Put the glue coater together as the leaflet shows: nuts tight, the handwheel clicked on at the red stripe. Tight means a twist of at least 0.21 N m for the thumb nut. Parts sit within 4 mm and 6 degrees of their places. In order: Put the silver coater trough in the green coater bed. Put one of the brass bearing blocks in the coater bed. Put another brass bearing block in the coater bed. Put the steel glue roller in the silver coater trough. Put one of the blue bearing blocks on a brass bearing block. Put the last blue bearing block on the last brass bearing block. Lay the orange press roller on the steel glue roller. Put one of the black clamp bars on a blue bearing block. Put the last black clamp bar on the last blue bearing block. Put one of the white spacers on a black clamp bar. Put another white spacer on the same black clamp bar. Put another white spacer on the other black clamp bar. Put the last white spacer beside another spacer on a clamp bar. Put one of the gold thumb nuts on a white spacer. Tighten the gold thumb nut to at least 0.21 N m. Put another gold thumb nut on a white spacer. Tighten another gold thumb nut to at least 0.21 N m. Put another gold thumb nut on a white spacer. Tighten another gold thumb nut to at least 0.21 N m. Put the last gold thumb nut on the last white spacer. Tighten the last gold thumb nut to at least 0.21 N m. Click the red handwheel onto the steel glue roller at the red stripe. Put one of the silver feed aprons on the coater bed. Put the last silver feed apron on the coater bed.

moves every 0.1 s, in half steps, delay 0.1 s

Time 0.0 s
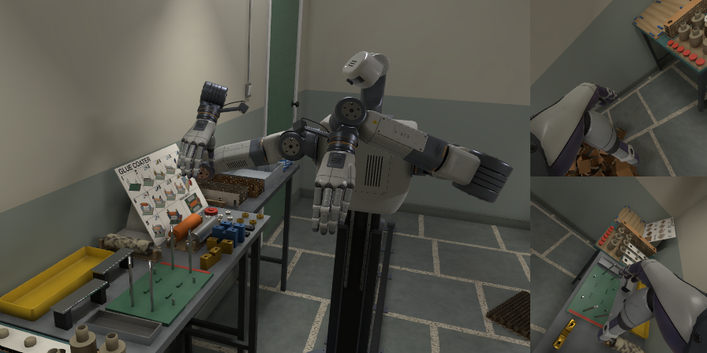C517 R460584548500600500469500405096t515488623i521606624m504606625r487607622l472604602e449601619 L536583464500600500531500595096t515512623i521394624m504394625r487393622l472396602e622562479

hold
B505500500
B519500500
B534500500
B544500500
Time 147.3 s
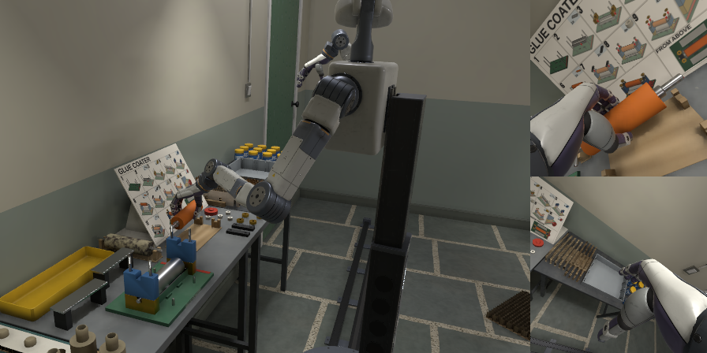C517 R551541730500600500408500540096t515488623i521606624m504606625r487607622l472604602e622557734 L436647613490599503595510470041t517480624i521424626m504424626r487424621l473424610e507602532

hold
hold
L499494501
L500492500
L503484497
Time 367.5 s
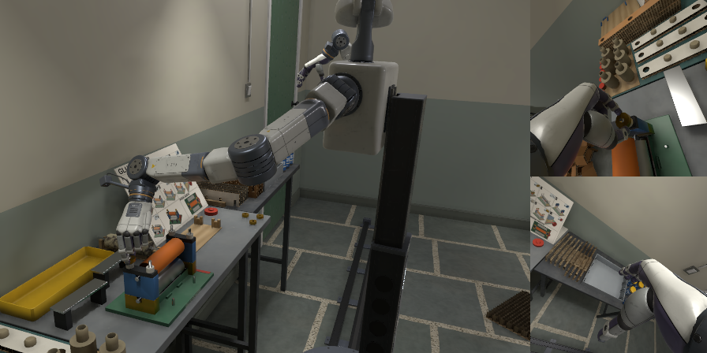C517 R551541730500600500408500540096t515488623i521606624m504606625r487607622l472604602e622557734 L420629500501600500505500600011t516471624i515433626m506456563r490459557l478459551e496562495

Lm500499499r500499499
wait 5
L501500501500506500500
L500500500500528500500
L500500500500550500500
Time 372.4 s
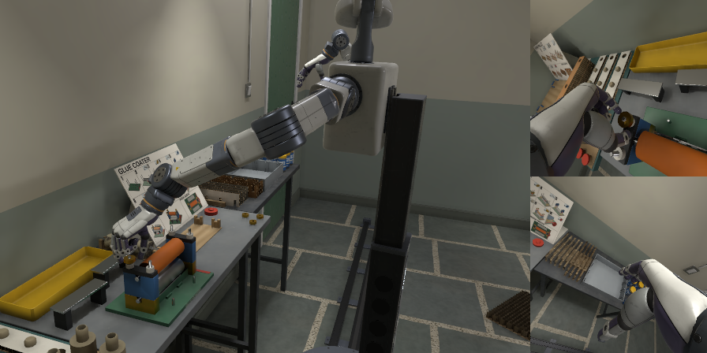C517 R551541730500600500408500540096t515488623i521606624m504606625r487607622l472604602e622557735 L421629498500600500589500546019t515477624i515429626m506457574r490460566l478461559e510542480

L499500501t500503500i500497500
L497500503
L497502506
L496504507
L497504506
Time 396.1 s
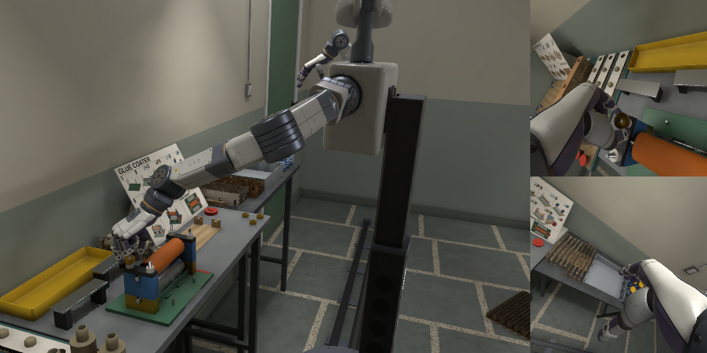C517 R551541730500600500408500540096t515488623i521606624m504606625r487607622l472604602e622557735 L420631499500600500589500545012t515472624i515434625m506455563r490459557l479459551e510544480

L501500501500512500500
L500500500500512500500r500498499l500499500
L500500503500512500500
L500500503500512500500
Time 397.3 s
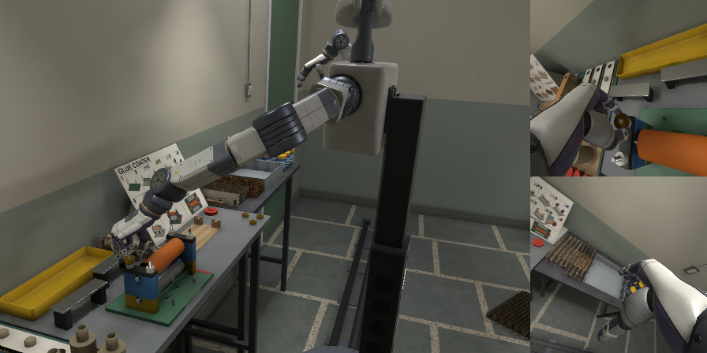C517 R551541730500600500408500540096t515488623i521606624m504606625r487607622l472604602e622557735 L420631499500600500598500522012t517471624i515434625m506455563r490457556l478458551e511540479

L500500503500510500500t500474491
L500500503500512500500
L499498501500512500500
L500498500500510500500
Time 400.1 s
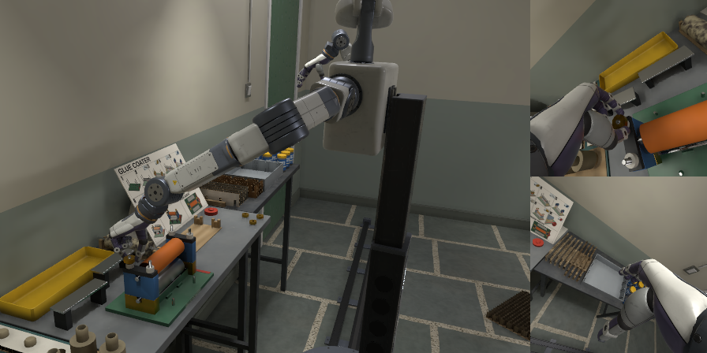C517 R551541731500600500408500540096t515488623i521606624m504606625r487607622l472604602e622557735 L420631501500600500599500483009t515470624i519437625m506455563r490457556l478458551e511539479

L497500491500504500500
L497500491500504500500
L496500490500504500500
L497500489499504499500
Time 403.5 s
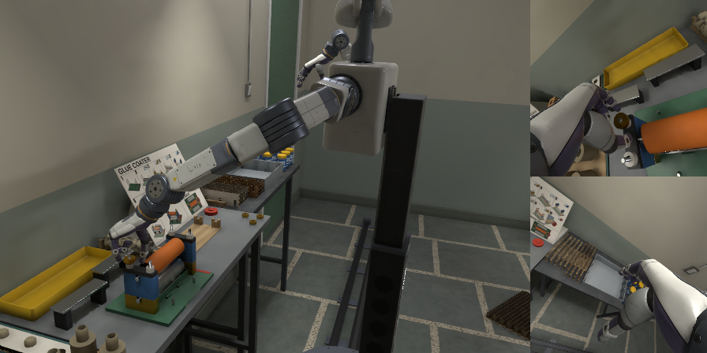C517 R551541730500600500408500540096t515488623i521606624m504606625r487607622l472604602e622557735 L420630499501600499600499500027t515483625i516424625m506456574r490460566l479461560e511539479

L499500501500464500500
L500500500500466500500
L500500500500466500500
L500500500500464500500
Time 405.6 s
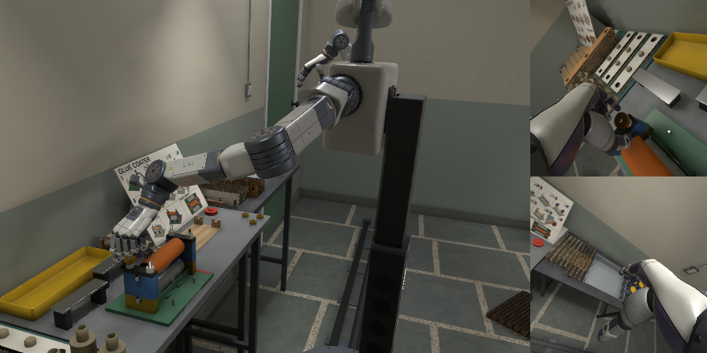C517 R551541730500600500408500540096t515488623i521606624m504606625r487607622l472604602e622557735 L420630500501600500561499579034t515487625i516418627m505456582r490460566l479461560e506554485

Lt500522498i506481498m500443536
Li505488497m501458515
Lm501471503
hold
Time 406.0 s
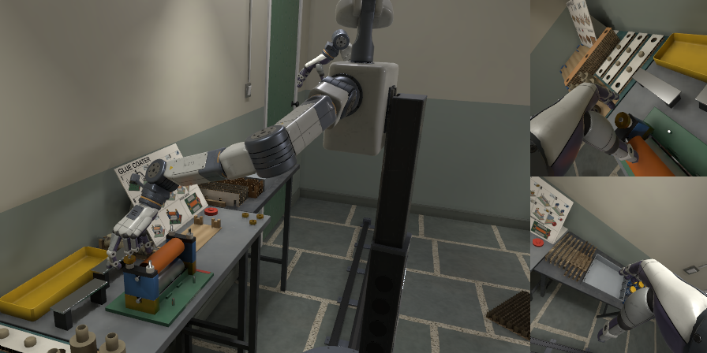C517 R551541730500600500408500540096t515488623i521606624m504606625r487607622l472604602e622557735 L420630500501600500561500579096t515511623i523397625m506402626r490460566l479461560e506554485

hold
hold
hold
hold
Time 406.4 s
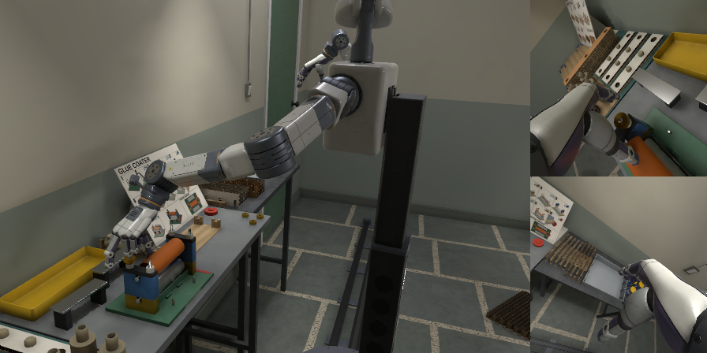C517 R551541730500600500408500540096t515488623i521606624m504606625r487607622l472604602e622557735 L420630500501600500561499579096t515512623i524397625m506394625r490460566l479461560e506554485

hold
hold
hold
hold
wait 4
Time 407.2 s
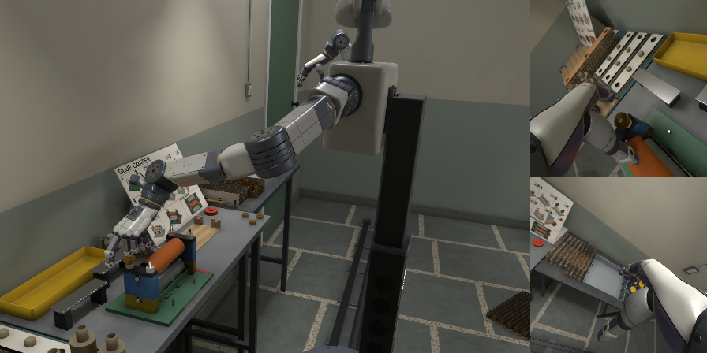C517 R551541730500600500408500540096t515488623i521606624m504606625r487607622l472604602e622557735 L420630500501600500561499579096t515512623i524397625m506394625r490460566l479461560e506554485

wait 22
Lt500498501i500499500m500501500
Lt500484501i500510500m500512500
hold
Lt501488500i500510499m500512500
Li500510499m500512500
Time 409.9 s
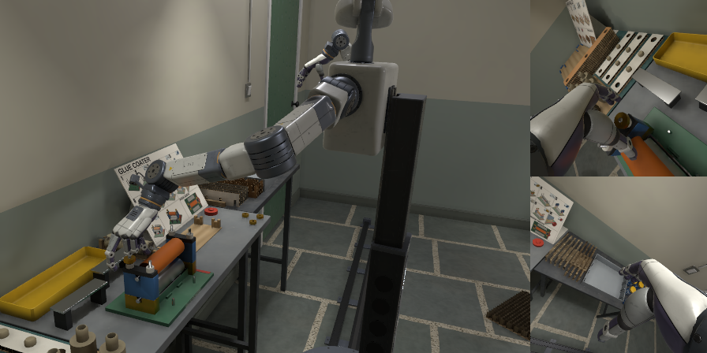C517 R551541730500600500408500540096t515488623i521606624m504606625r487607622l472604602e622557735 L420630500501600500561499579078t514499624i524407626m506405625r490460566l479461560e506554485

Lt500499498i500512500m500512500
Lt500499498i500513500m500512500
Lt500490499i500512500m500512500
Lt500488500i500512500m500512500
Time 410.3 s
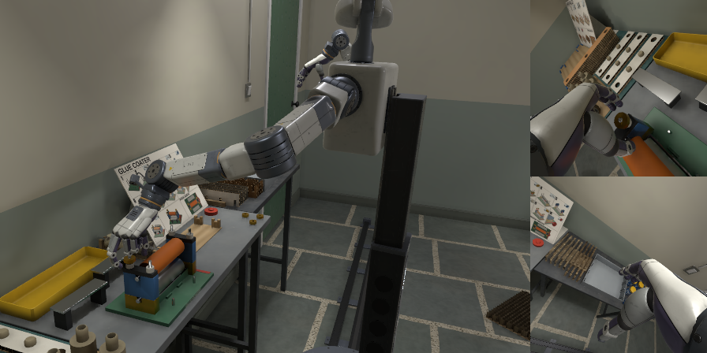C517 R551541730500600500408500540096t515488623i521606624m504606625r487607622l472604602e622557735 L420630500501600500561499579058t515494624i524422625m506420625r490460566l479461560e506554485

Lt500488500i500511500m500512500
Lt500489500i500511500m500512500
Lt500490500i500510500m500511500
Lt500490500i500499500m500505500
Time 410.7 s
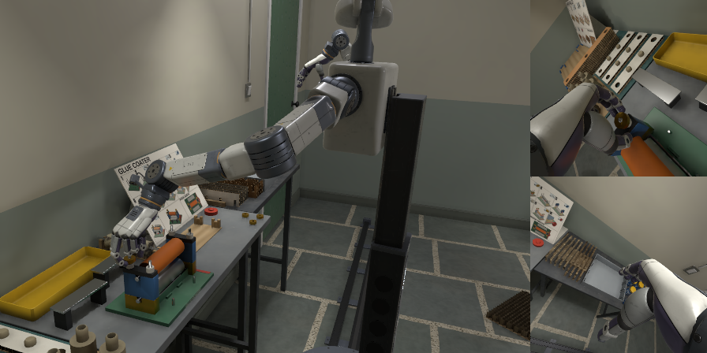C517 R551541730500600500408500540096t515488623i521606624m504606625r487607622l472604602e622557735 L420630499501600500561500579030t515479624i524433626m506434626r490460566l479461560e506554485

Lt500490500m500499499
Lt500499500i499505499m500503499
Lt501488496i499514497m500511496r500500498l500500498
Lt502477491i498520494m500519492r500500497l501500497
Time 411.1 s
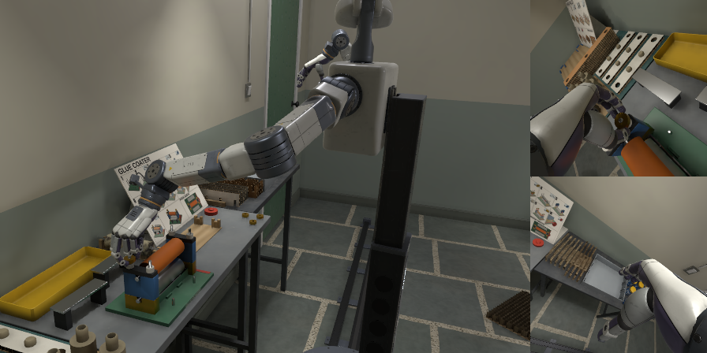C517 R551541730500600500408500540096t515488623i521606624m504606625r487607622l472604602e622557735 L420630499500600500561500579023t515473625i524433626m506435626r490460566l479461559e506554485

L500502503500500500500t503471488i497521493m499519491r500500497
Li496519493m499517492r500500497l501499497
Lr500500497
L501500504r500500497l500500498
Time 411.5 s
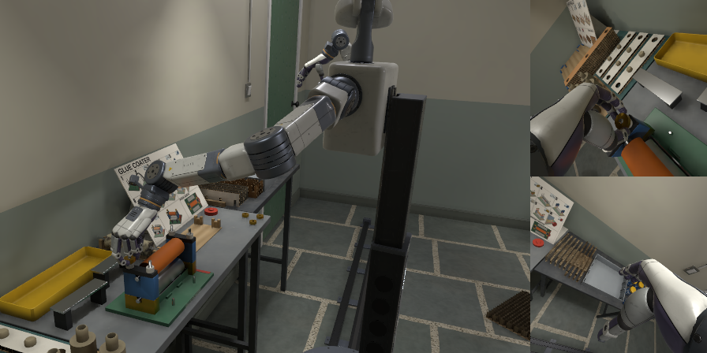C517 R551541730500600500408500540096t515488623i521606624m504606625r487607622l472604602e622557735 L420630499500600500561500579019t515472624i524436626m506439625r490460562l479460556e506554485

Lr500500497l500500498
hold
Lt503472489m499515493r500499497l500499498
hold
Lt503473490i498518494l500499498
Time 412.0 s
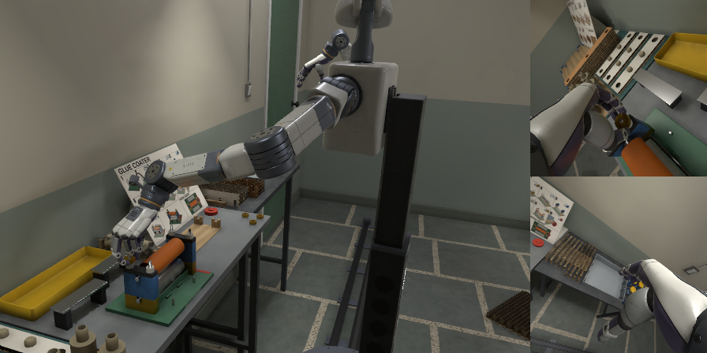C517 R551541730500600500408500540096t515488623i521606624m504606625r487607622l472604602e622557735 L420630499500600500561500579019t515472624i524436626m505439625r490459557l479459552e506554485

hold
Lm500514493r499499499l500499499
hold
Lt503475491m500514494r500498499
L501500504500504500500
L501500504500510500500
L501500504500512500500i496517494
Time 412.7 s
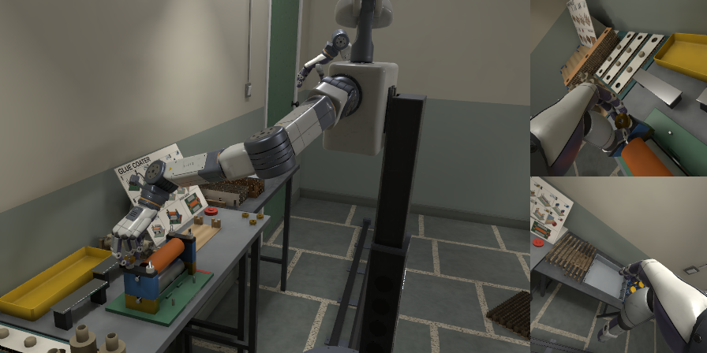C517 R551541730500600500408500540096t515488623i521606624m504606625r487607622l472604602e622557735 L420630499500600499563500578019t515472624i526436626m505439625r490457556l478458551e507553484

L501500504501514499500
L501500504501514499500t503476491m501513494r499500500
L501500504500514500500
L501500504500514500500
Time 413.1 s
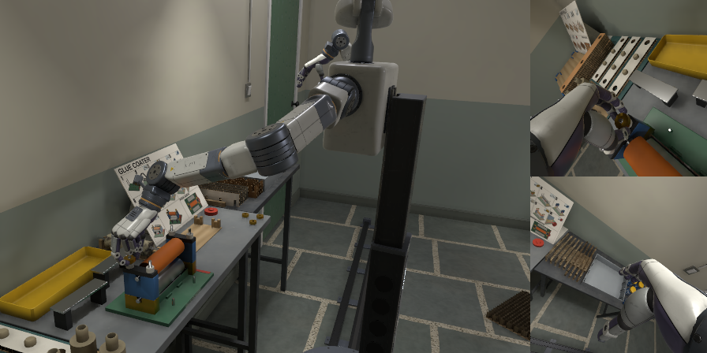C517 R551541730500600500408500540096t515488623i521606624m504606625r487607622l472604602e622557735 L420630499501600500570500572019t517472624i526436626m506439625r490457556l478458551e508551483

L500500506500516500500
L500500506501516499500
L500500506503516500500t499476492
L499500507501512501500
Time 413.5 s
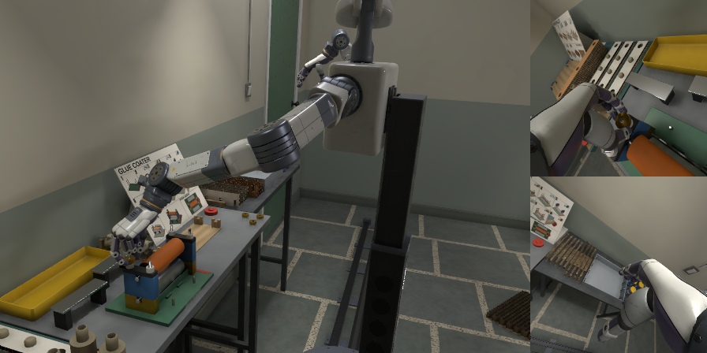C517 R551541730500600500408500540096t515488623i521606624m504606625r487607622l472604602e622557735 L420630499501600499576500564019t519472624i526436626m506439625r490457556l478458551e509549482

L499500507500510500500
L499500507500508500500t496476491m499511495
hold
L499500507500506500500
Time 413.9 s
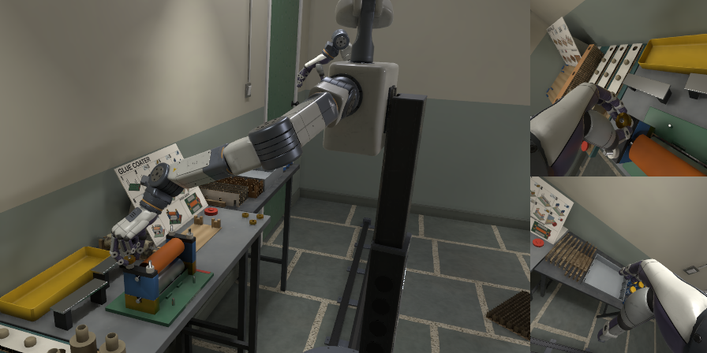C517 R551541730500600500408500540096t515488623i521606624m504606625r487607622l472604602e622557735 L420630499500600499580500560019t520472624i525436626m506440625r490457556l478458551e509548482

L500500506500508500500
Lt496475490i496518493
hold
hold
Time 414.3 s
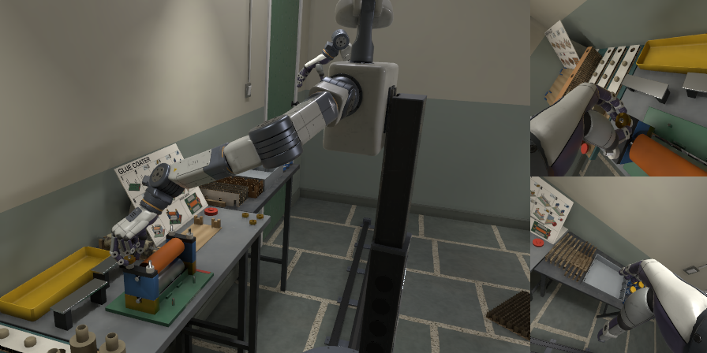C517 R551541730500600500408500540096t515488623i521606624m504606625r487607622l472604602e622557735 L420630499500600499581500558018t519472623i525436626m505440625r490457556l478458551e509547481

L500500506501506499500t495474490i496519493m501512494
L500500506501510499500
L500500506501514501500t494473489
L500500506501514501500
L500498506500514500500t493473490m500512495
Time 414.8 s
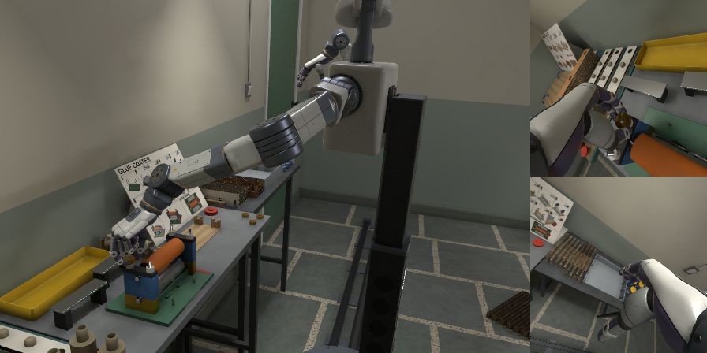C517 R551541730500600500408500540096t515488623i521606624m504606625r487607622l472604602e622557735 L420631499500600499585500553019t520472623i524436626m505440625r490457556l478458551e510546481

L501498507501512499500
L501500507501510499500
L501500501500498500500t492474490
hold
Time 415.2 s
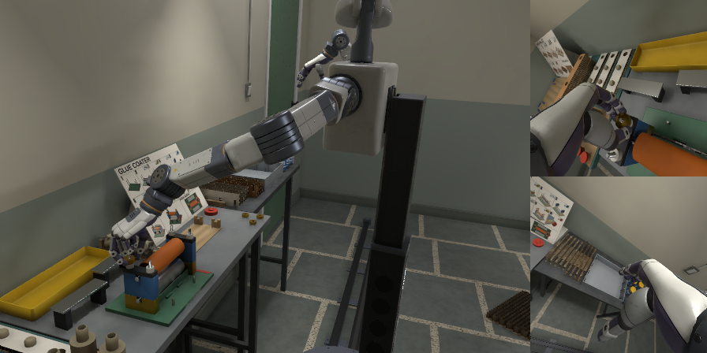C517 R551541730500600500408500540096t515488623i521606624m504606625r487607622l472604602e622557735 L420630499501600500587500548019t520472624i524436626m505440625r490457556l478458551e510545481

hold
Lt491474490m501511495
hold
L501500501500504500500t490475490i497519493
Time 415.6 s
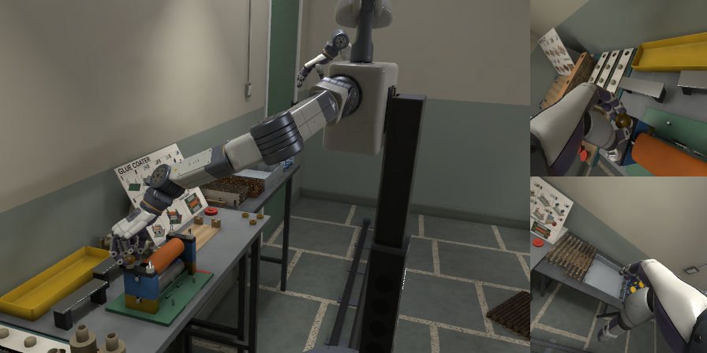C517 R551541730500600500408500540096t515488623i521606624m504606625r487607622l472604602e622557735 L420630499500600499586500551019t519472624i524436626m505440625r490457556l478458551e510545481

L500500503500506500500
L501498501500510500500t489476491i497518494m501510496
L501498501500512500500
L500500503500512500500
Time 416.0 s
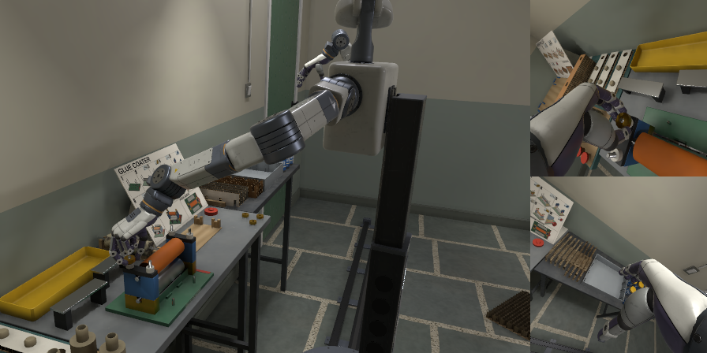C517 R551541730500600500408500540096t515488623i521606624m504606625r487607622l472604602e622557735 L420630498500600499588501547015t509469622i526436626m507441625r490457556l478458551e510544480

L500500506500510500500t502478493i495522492m499512496
Lt513482495i496518494m499513494
L504498510501504499500t514490498i496516495m499510495
L504498510501504499500t514493499i497514496m499507496
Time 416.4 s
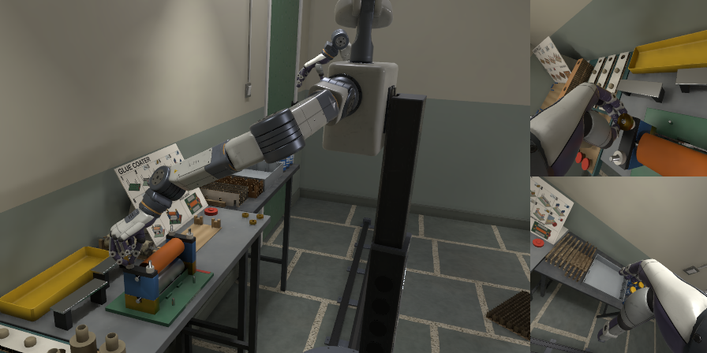C517 R551541730500600500408500540096t515488623i521606624m504606625r487607622l472604602e622557735 L420630497500600499590501543003t503460620i526438626m507446624r490457556l478458551e510543480

L504500510501504499500t512497501i497512497m499505498
L504500510500504500500t512500502i497511497m500503499
L503500511500506500500t511503502i497510497m500501499
L503500511501508499500t511504502i497509498m500500499
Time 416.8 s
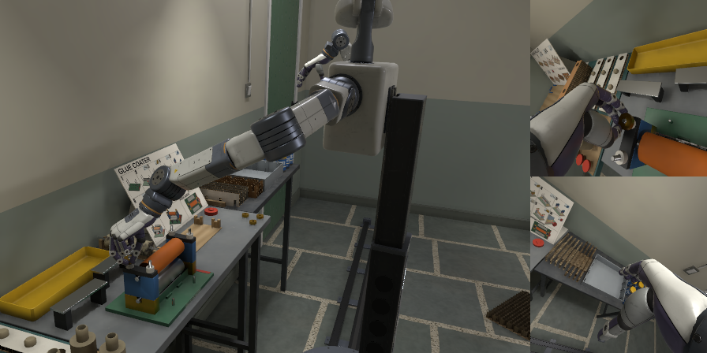C517 R551541730500600500408500540096t515488623i521606624m504606625r487607622l472604602e622557735 L420630497500600498592501540006t504463621i526438627m506446624r490457556l478458551e510543480

L504500513503510500500t511505502i498508498m500499500r500500502l501501501
L506502511503510500500t511505503i498507498r500501503l501501503
Lt510504502m500499501r500501504l501501503
Lr500501503l500501503
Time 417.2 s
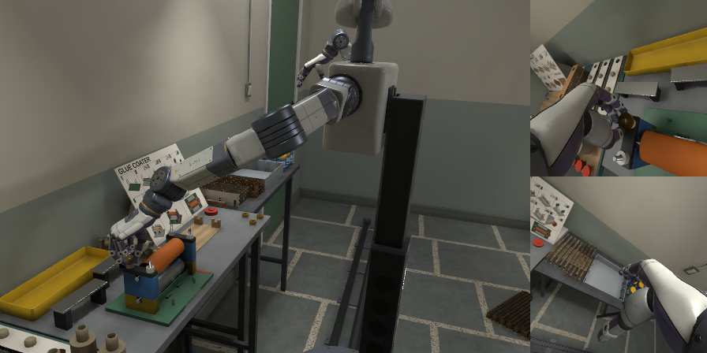C517 R551541730500600500408500540096t515488623i521606624m504606625r487607622l472604602e622557735 L420630497500600499594500534013t507468623i526436627m506445625r490458559l479459553e511541480

L503502511t508502501r500501503l500501503
Lt504498500
L500498503500500500500t501493498i498510497m500502499l501500500
Lt500493498r500499498l500499498
hold
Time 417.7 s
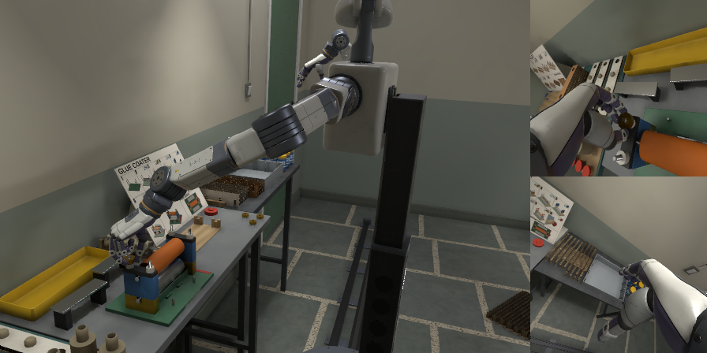C517 R551541730500600500408500540096t515488623i521606624m504606625r487607622l472604602e622557735 L420630498500600499594500534016t512472624i525436627m506445625r490459561l479460555e511541480

Li498509498r500499498l500499498
L501498501
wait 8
Lt500496500i499505499m501500500r500500499
Lt500499500i500501500m500501500r500500499
Lt500502500i500498500m500498500r500500501
Lt500504500i499496500m500496500r500500501
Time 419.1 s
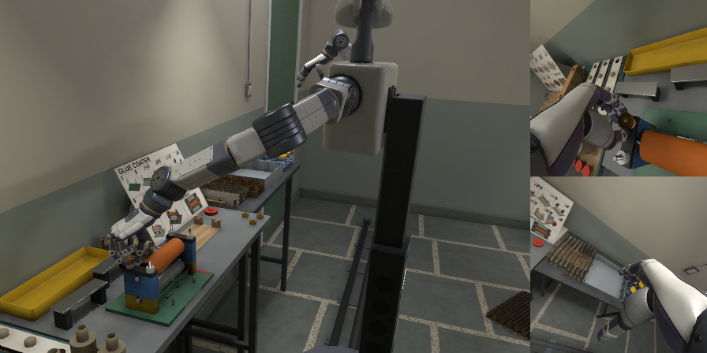C517 R551541730500600500408500540096t515488623i521606624m504606625r487607622l472604602e622557735 L420630497500600499594500534018t511473624i526435628m506444625r490458559l479459553e511541480

Lt501509500i500488499m500487500r500500502l500501501
Lt502513500i500481498m500481500r500500502l500500502
Lt503508500i499489498m500477499r500500503l500500503
Li498498499m500489500l500500503
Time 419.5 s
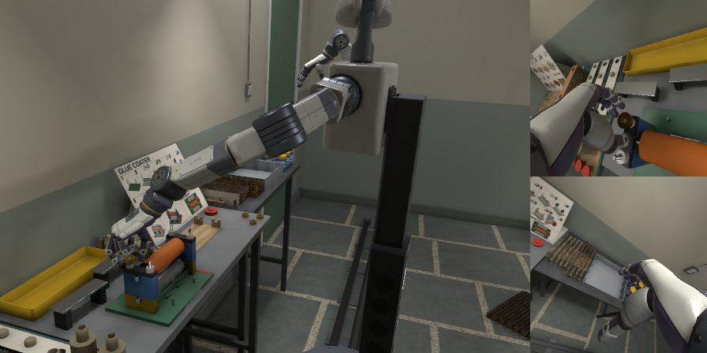C517 R551541730500600500408500540096t515488623i521606624m504606625r487607622l472604602e622557735 L420630498500600499594500534048t513484624i525418626m506425625r490458562l478459555e511541480

Lm500497500r500500502
Li499503500m500502501r500500502l500500502
L500496500
L500486506500502500500r500501501l500500501
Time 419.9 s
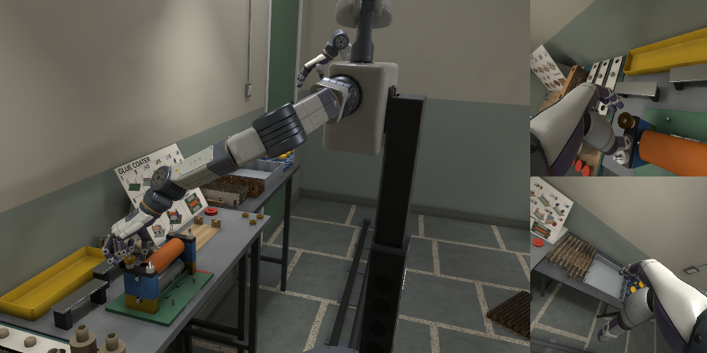C517 R551541730500600500408500540096t515488623i521606624m504606625r487607622l472604602e622557735 L420630498500600499594500534048t515485624i523422626m506422625r490458564l478459558e511541480

L503472511r500502502l501502502
L505460514500502500500
L512460524500504500500
L522472548
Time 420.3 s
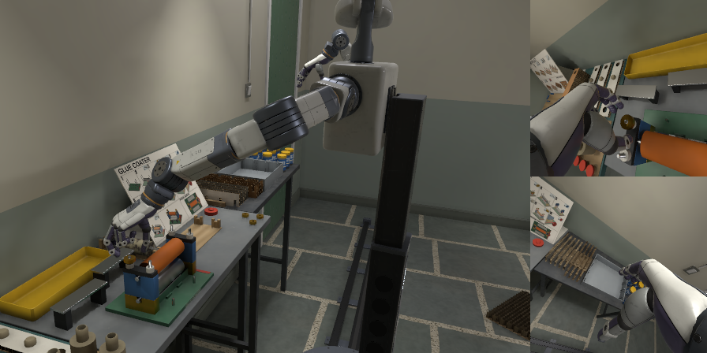C517 R551541730500600500408500540096t515488623i521606624m504606625r487607622l472604602e622557735 L421623501500600499595501532048t515485624i523422626m506422625r490460566l479461560e512535479

L533488571501504499500
L540496587501504499500
L544498591500504500500
L547500594500504500500
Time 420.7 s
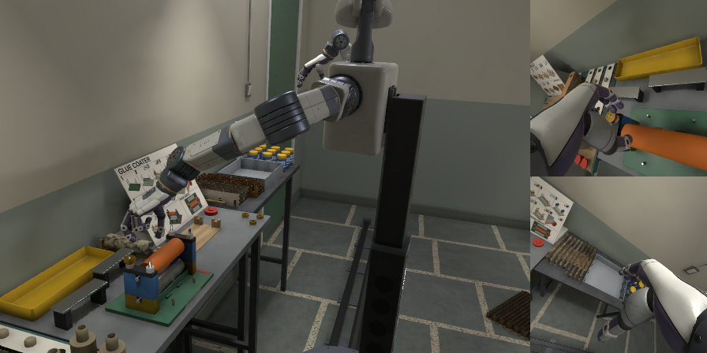C517 R551541730500600500408500540096t515488623i521606624m504606625r487607622l472604602e622557735 L429621518500600499595500530048t515485624i523422626m506422625r490460566l479461560e512535479

L547502591501506499500
L546502592501506499500
L546502592500504500500
L544502591500504500500
